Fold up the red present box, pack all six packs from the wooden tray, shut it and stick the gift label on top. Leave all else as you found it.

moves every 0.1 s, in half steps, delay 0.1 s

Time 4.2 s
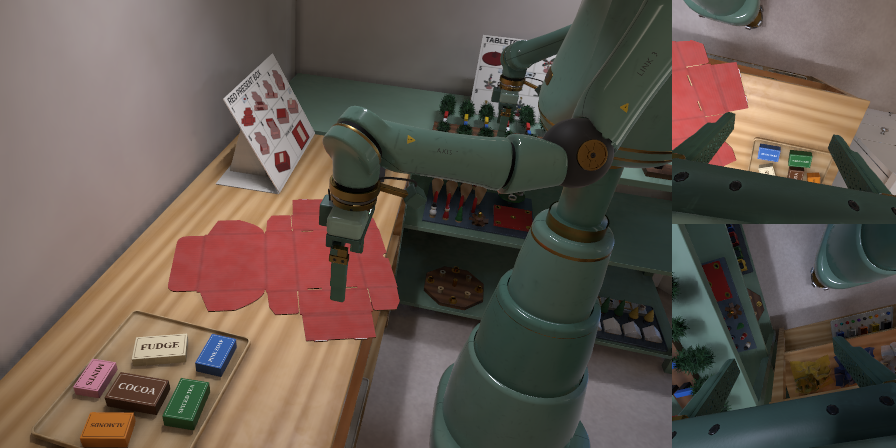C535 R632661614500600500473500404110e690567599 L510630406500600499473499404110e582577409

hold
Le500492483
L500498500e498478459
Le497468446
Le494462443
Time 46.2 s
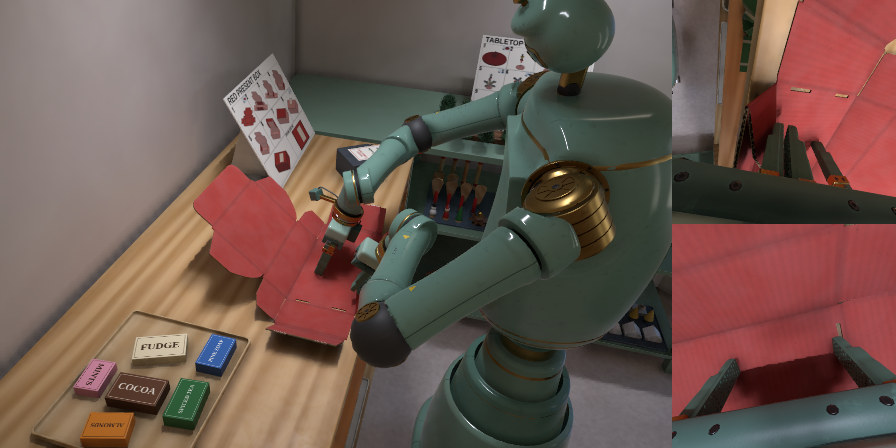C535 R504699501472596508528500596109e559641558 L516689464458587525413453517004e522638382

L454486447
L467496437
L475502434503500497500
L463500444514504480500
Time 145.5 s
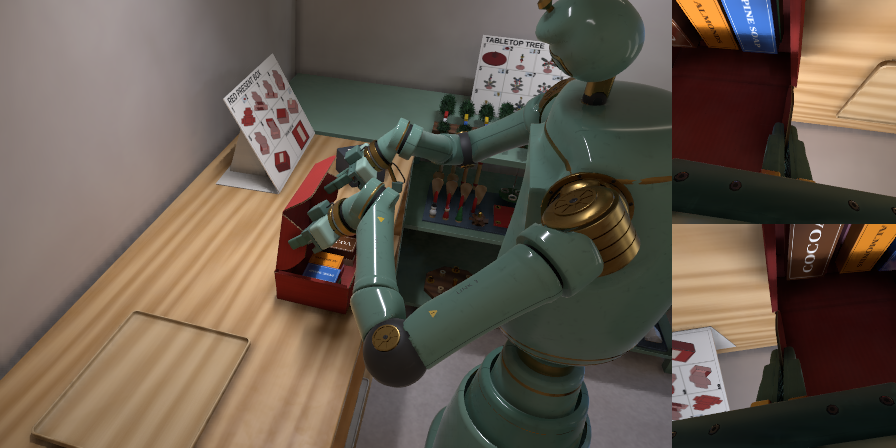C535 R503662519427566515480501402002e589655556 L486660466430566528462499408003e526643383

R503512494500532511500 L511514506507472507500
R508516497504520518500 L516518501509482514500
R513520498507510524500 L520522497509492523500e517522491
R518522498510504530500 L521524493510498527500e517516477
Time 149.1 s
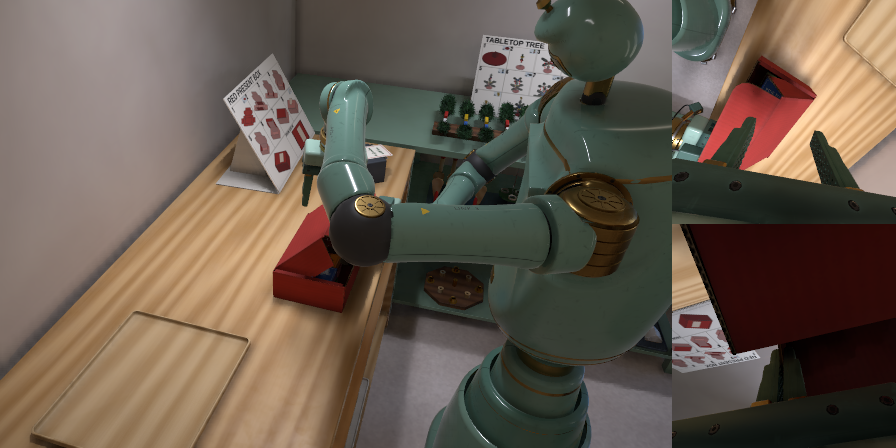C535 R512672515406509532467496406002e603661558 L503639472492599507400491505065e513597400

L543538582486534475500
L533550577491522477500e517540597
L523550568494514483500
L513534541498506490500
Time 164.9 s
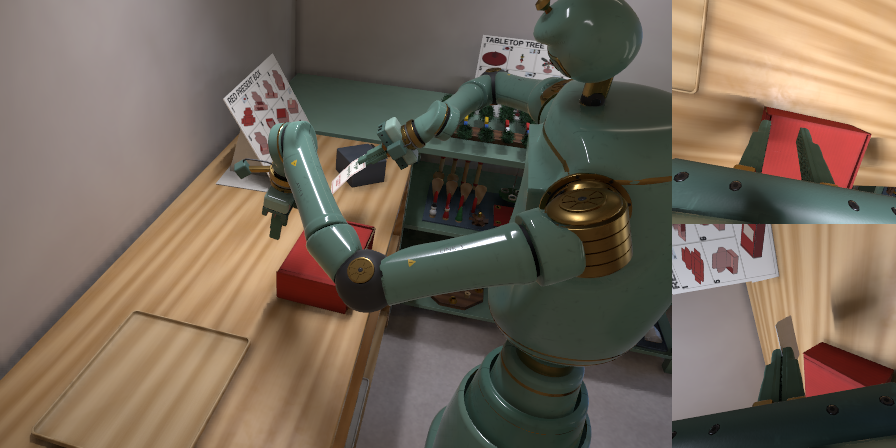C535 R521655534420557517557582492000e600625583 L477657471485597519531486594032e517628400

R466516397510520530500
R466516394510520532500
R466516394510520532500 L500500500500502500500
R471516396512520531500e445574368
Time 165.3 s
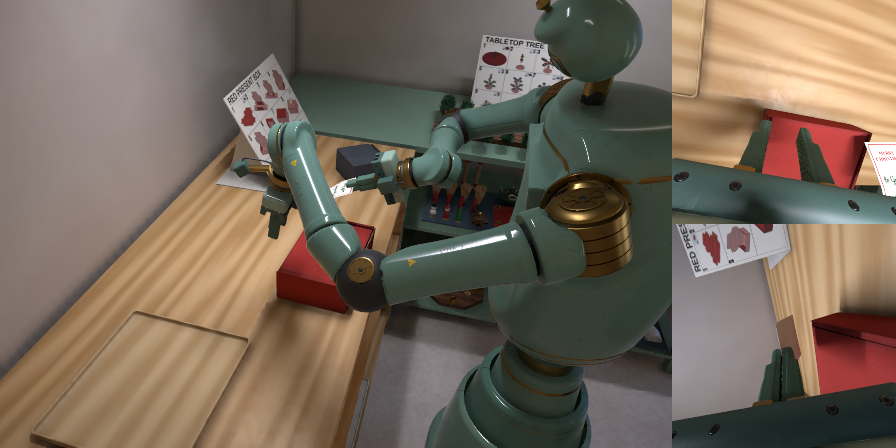C535 R513658511413537533536593491000e582647558 L477657471484597519531486594032e517628400

R472516403512518528500 L503498500
R484510439507510518500
R496506479
hold
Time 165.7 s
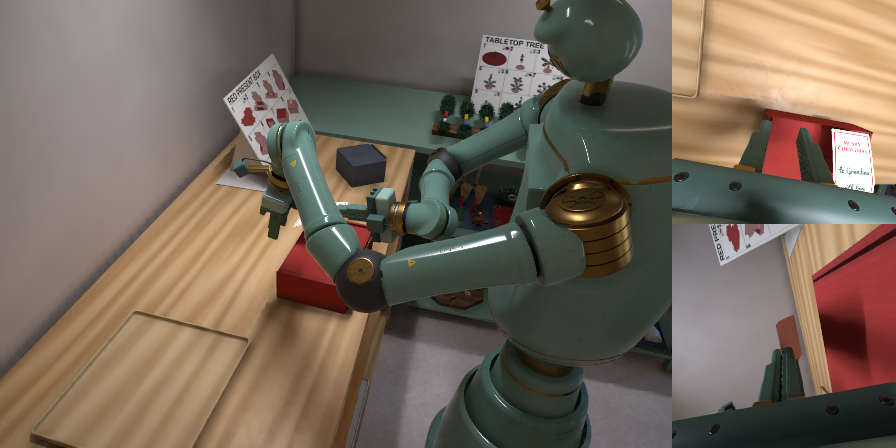C535 R509661494412520544519598493000e576654541 L477657471485597519531486594032e517628400

hold
hold
hold
R500500503
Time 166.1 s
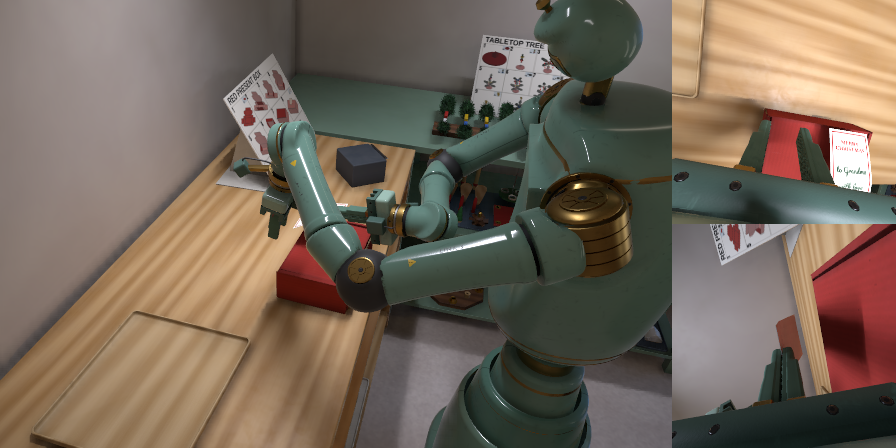C535 R509661495412520543519598494000e576654541 L477657471485597519531486594032e517628400

hold
R501500501
L501498499
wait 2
B496500501
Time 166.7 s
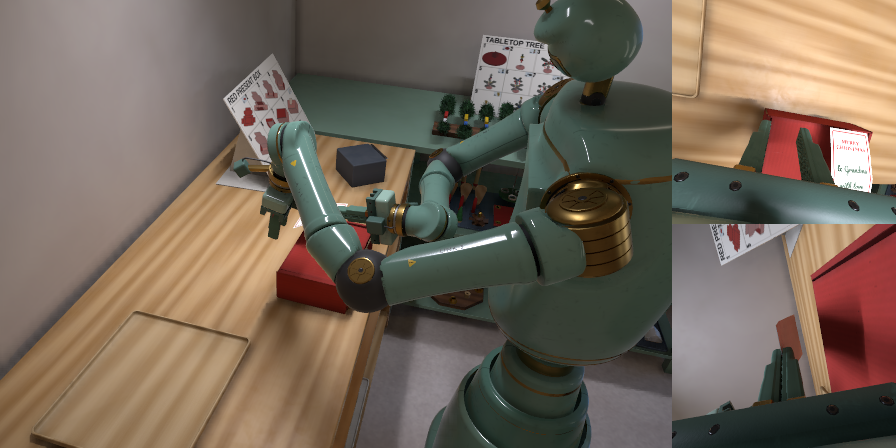C535 R509661495412520543520598494000e576654541 L477656471485597519531486594032e517628399

B484501501
R504498499 B472501501
B469501501
L506496500 B478501501
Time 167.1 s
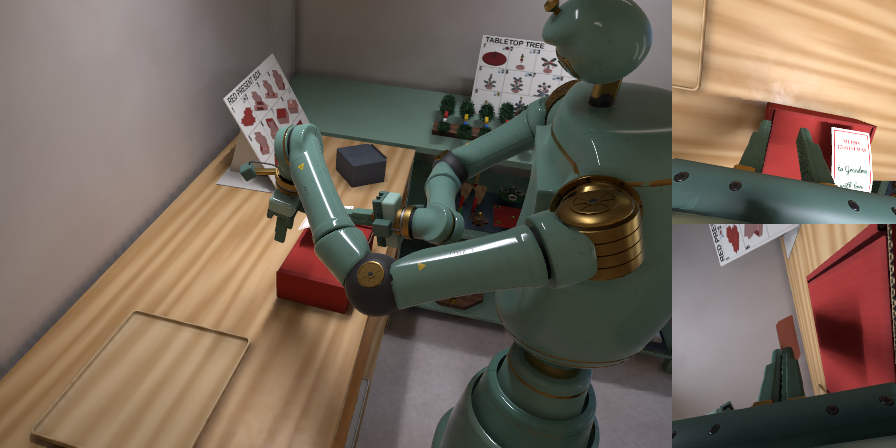C535 R516661492412520543520598494000e585654538 L485656467485597519531486594032e526627396

hold
hold
hold
hold
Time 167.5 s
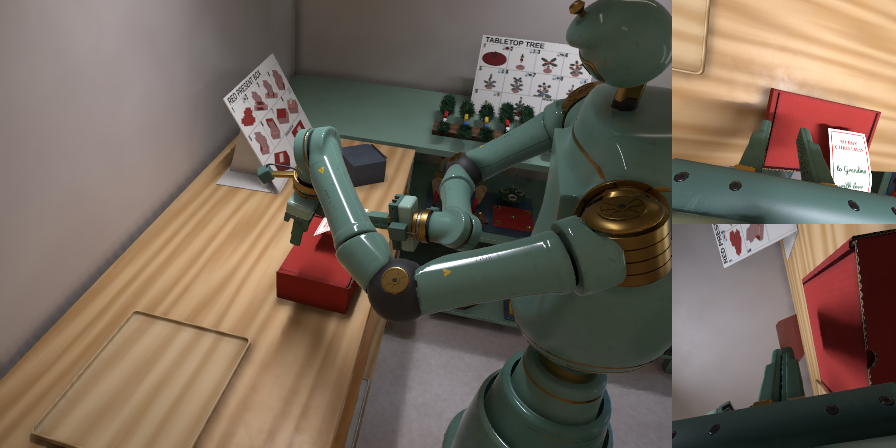C535 R519662491412521543520598494000e587654537 L488657466485597519531486594032e528628395

hold
hold
hold
hold
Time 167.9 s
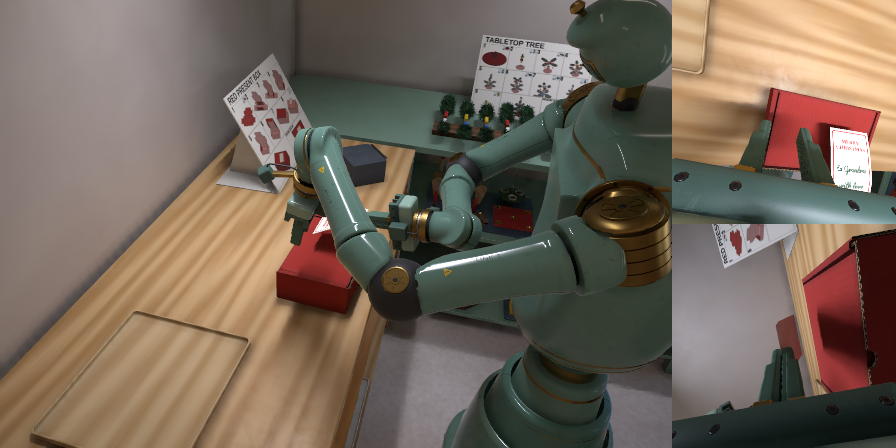C535 R520661491412520543520598494000e587654537 L488657466485597519531486594032e528628395

hold
R484522504 L502508535496500504500
R469546506 L501520571489498509500
R477550506 L502524589487498510500
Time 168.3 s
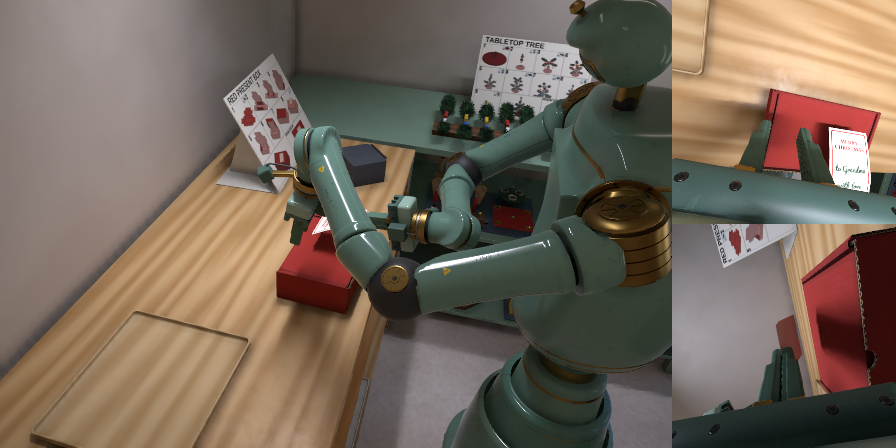C535 R518664491412520543519598494000e586653537 L488658471483597517531489594032e528627403

R496544501500498503500 L505524586489498511500
R506538497501498504500 L508528578490500510500
R508536497e503506494 L511534572493500507500
R508534497500500503500 L515540565
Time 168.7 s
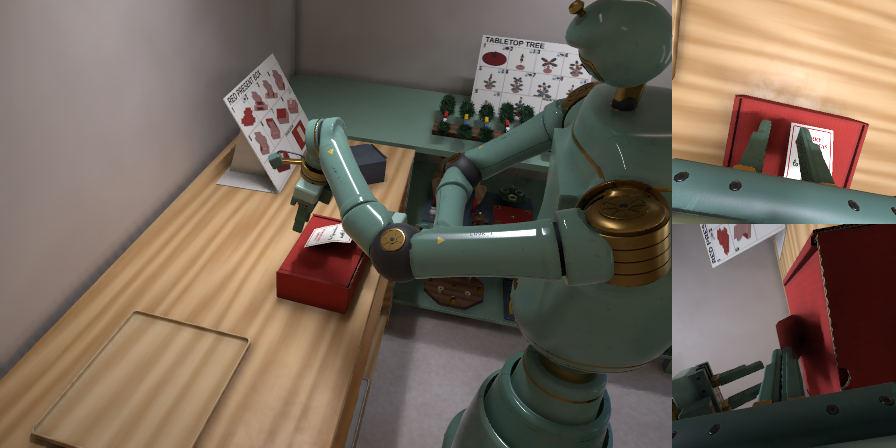C535 R516674491411518543517598495000e587654536 L489664488477597508531499595032e532625421

R508528497 L516546555500500503500
R506516497 L513552535
L507554515
L503546506
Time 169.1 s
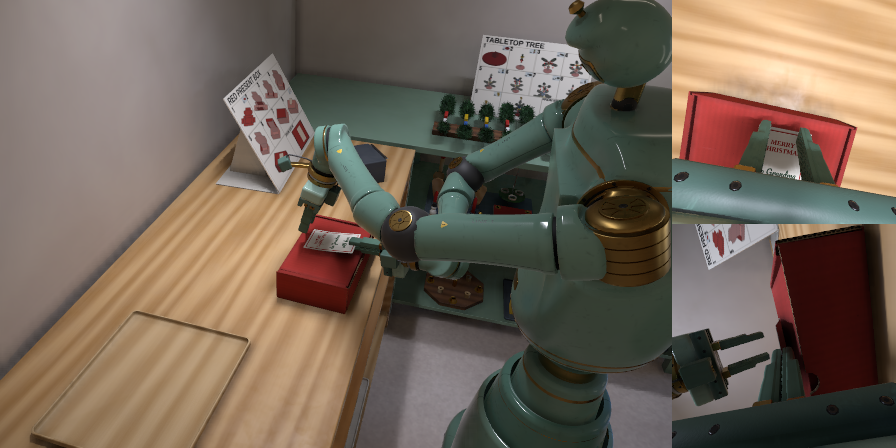C535 R517679491411517543516599494000e588656535 L491675498476597507530500595032e537628429

R500498500500500500514 L501534501
R500494500500500500512 L501516501501500501500
R504492499
R513494496
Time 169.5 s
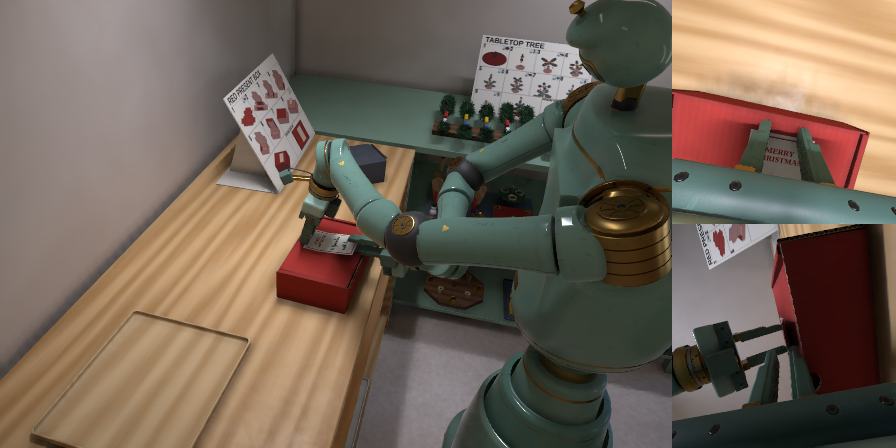C535 R517678491411517543516599494012e588655535 L492680498475597508530500595032e538630430

R525494491
R544494487
R558500481500500497500e530526495
R556516485494494489500e526516508
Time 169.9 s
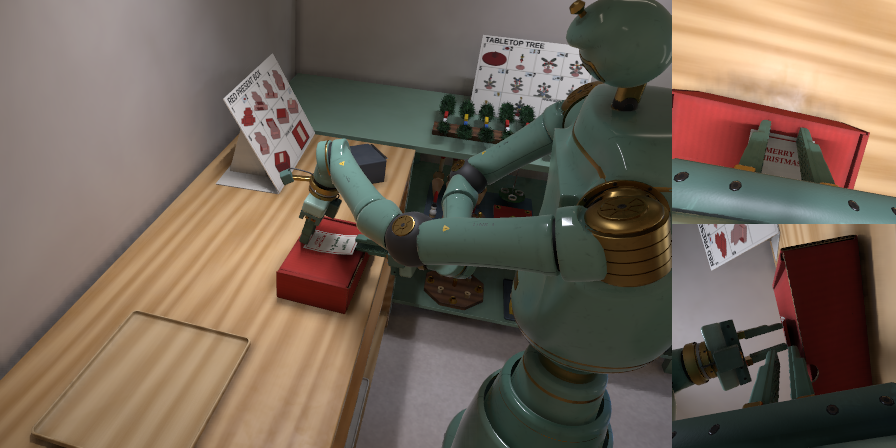C535 R524677489411518543517598494012e592660535 L492680498475597508530500595032e538630430

R544534492488486477494
R518544504486482472500
R496546510486484472500
R479534513491490483500
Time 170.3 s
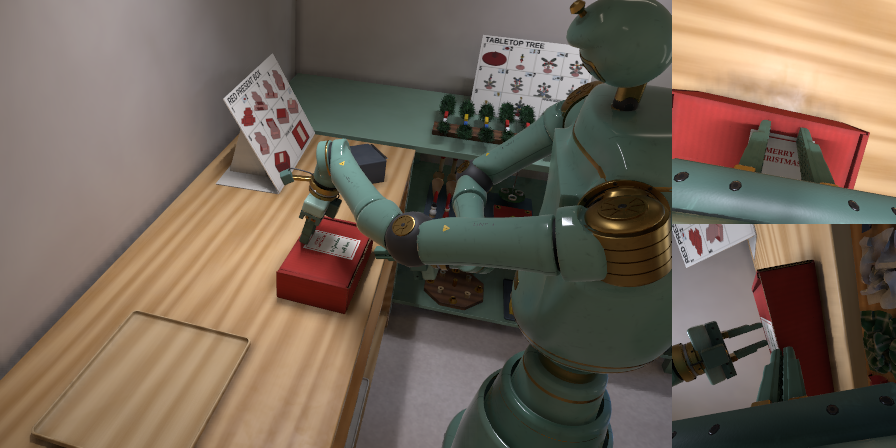C535 R532684488412535531533594489002e594657542 L492680498475597508530500595032e538630430

R472520512
R480508509
R494502503499500499500
R499500501
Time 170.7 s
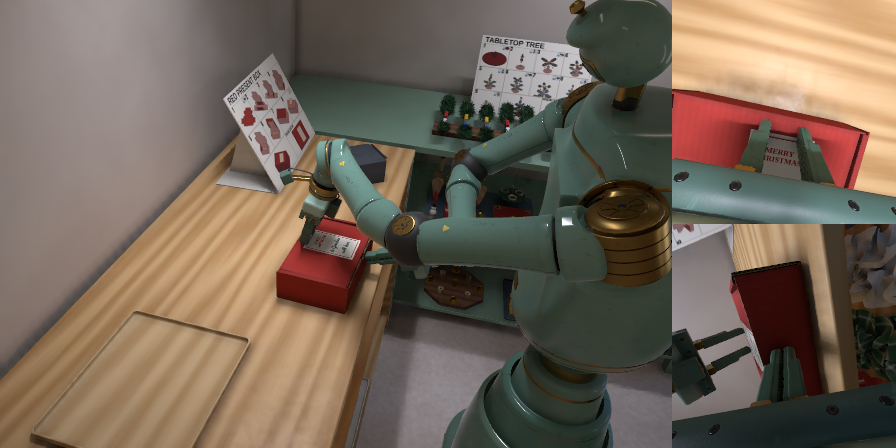C535 R528688489413540528538592488002e592654544 L492680498475597508530500595032e538630430

hold
L501506499
L513506496499500496500
L525506491499500493500
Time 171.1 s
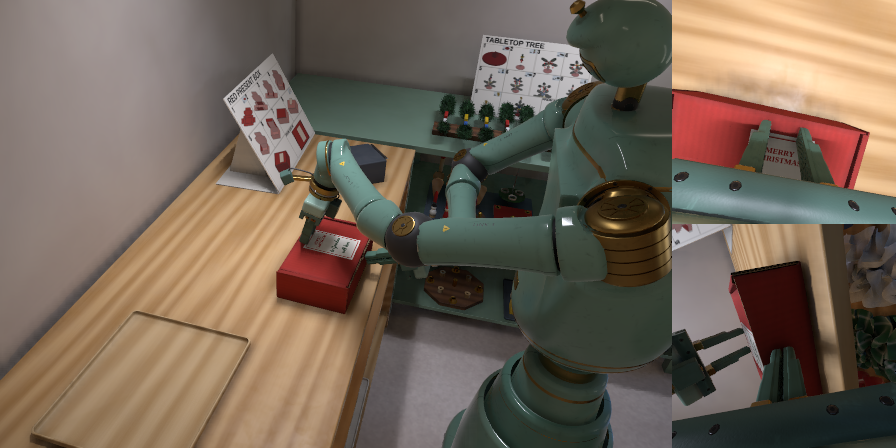C535 R528688489413541528539591487002e592654544 L492680498476597507530500595032e538630429

L532508490497500492500
L532508490498500490500
L532510490497500489500
L534510488497498489500
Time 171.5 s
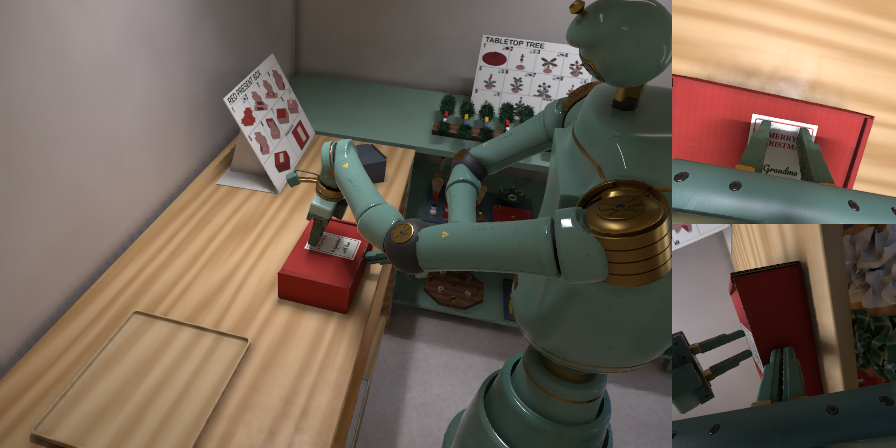C535 R528688490413541528539591487002e592655544 L498680496480598506531500595032e537632427

L537510488497498489500
L537508488497500489500
L535508487497500489500
L534508488496498487500
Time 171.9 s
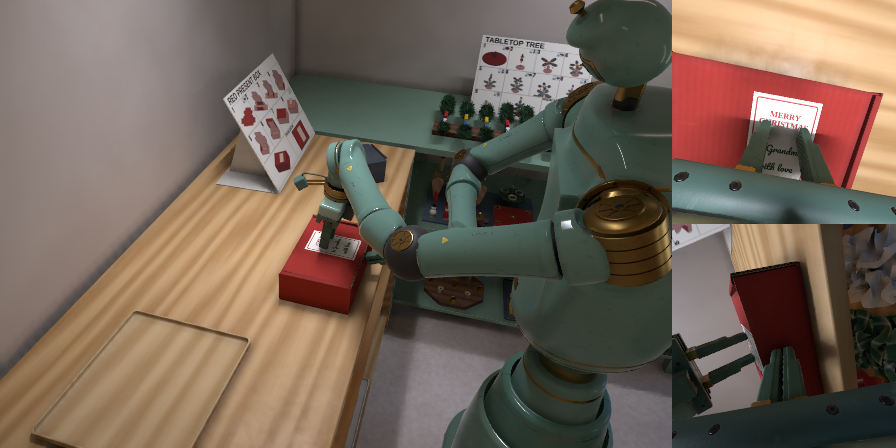C535 R528688490413541528539591487002e592655544 L504681494486599504531500595032e537634425

L534508488496498487500
L535508490497500489500
L534506488498500490500
L532506490498500490500
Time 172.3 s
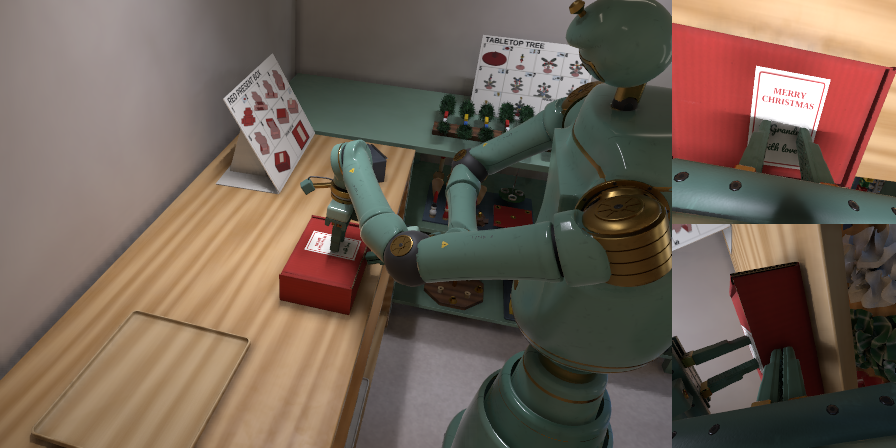C535 R528688489413541528539591487002e592655544 L511681492492600502531500595032e537636423

L521506493
L510504496499498496500
L506504497499498496500
hold
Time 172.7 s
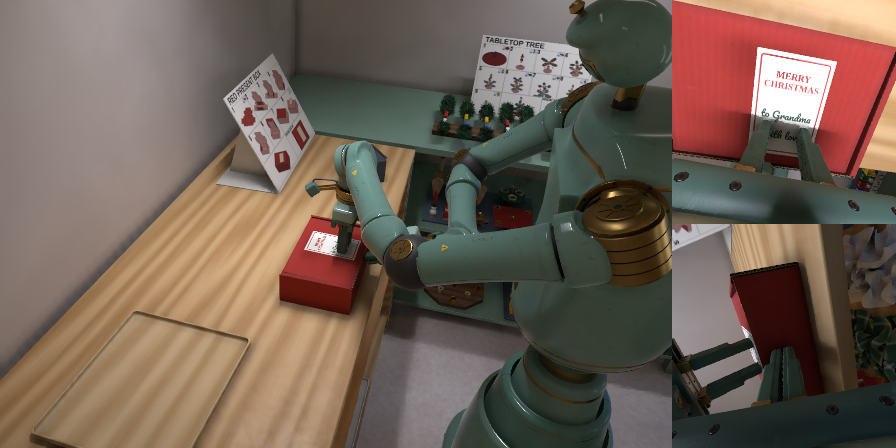C535 R528688490413541528539591487002e592655544 L513681492495600501530500595032e537636422

hold
R521488501499500496500 L503478491
R541476507497500489538e517502520 L501450479501496499540
R544466535491500472500e522484546 L500434455503492503540
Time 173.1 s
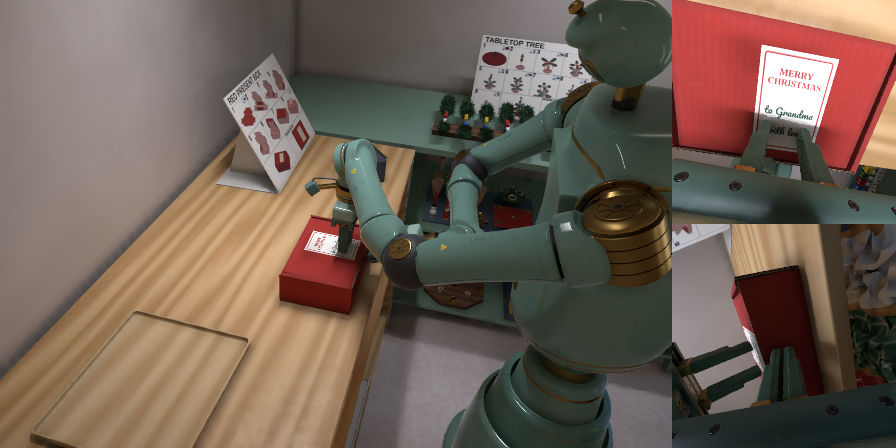C535 R532686490415545527542590486019e594655546 L513677490495600502529500596043e535634420

R533456566485502455500e525462572 L496434432503490506540
R526452582482500449500e525446580 L494434421503490506519
R522450583483500452540e522436578 L495434419503490506500
R514448583485500455540e518428571 L496434418501488507500
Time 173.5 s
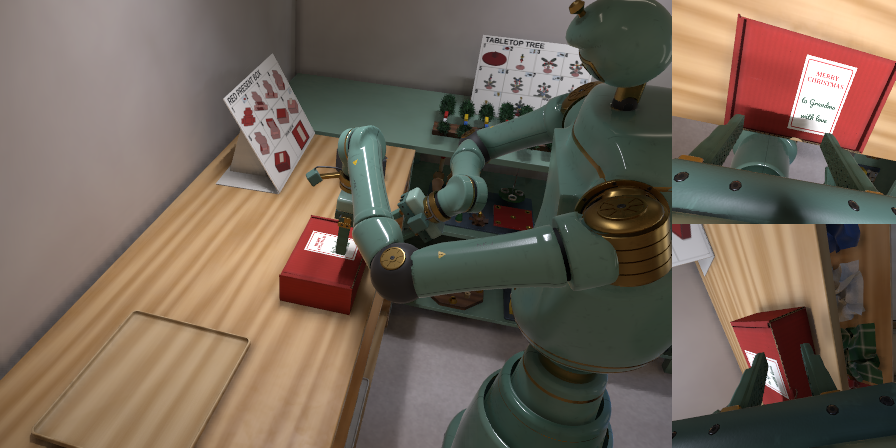C535 R538676506435573520569568478069e599644562 L513663474490599505522498597090e529628403

R502444583488500461521e515422562 L495434419501488507500
R495444582490502465500 L495434419501488504500
R492444585488502466500 L494438424501490504500
R490444585488500466500 L497460452500494503500
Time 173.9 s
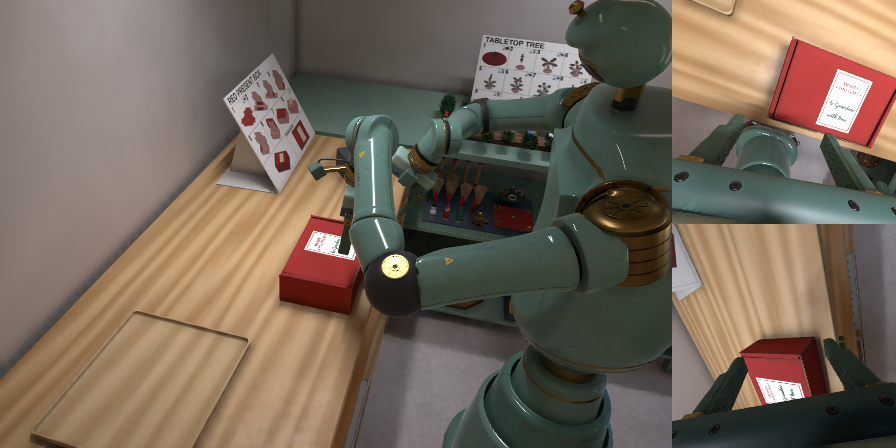C535 R537665524457589514585545473090e603629574 L512649458485599506514497599090e526618386

R490446579488500469500 L500484483
R493466550493500482500 L500496497
R499488518
hold
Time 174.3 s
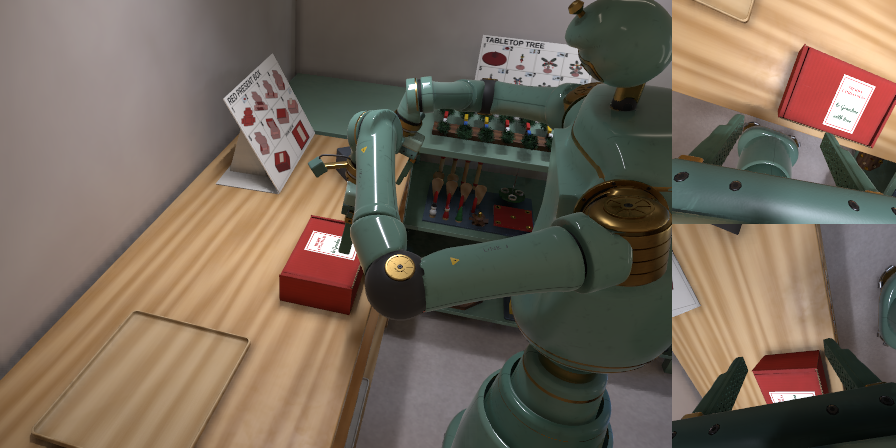C535 R535658535471595509591531471090e604621578 L511648455484599505513497599090e526616384

hold
hold
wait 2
L501498501
hold
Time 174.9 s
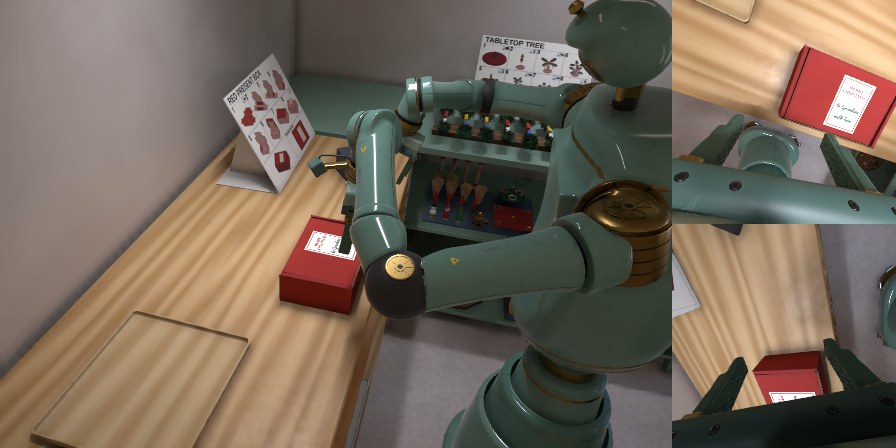C535 R535658535470595509591531471090e604621578 L512647455484599505513497599090e526616384

R500498500
L500500500
hold
hold
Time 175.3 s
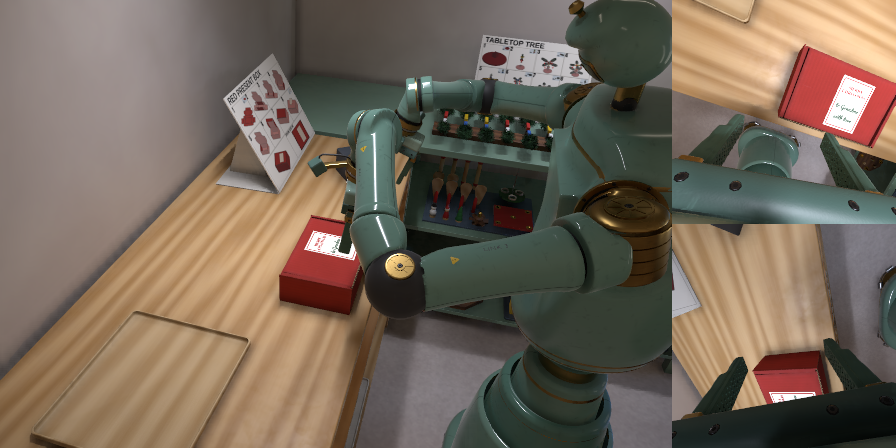C535 R535658535470595509591531471090e604621578 L511647456484599505513497599090e526616385

hold
hold
hold
hold
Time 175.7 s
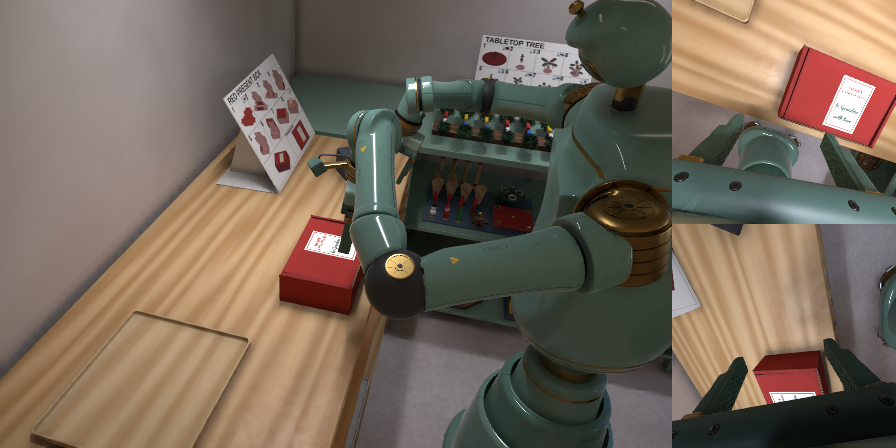C535 R535658535470595509591531471090e604621578 L511647456484599505513497599090e526616385

hold
hold
hold
hold
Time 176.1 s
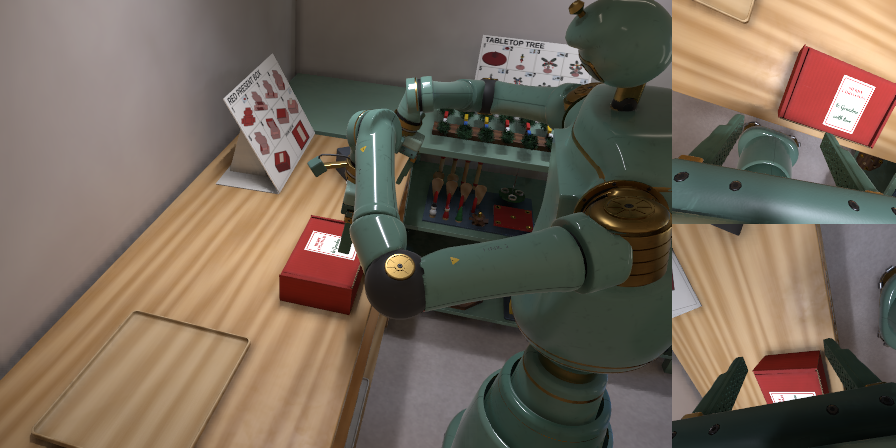C535 R535658535470595509591531471090e604621578 L511647456484599505513497599090e526616385

done
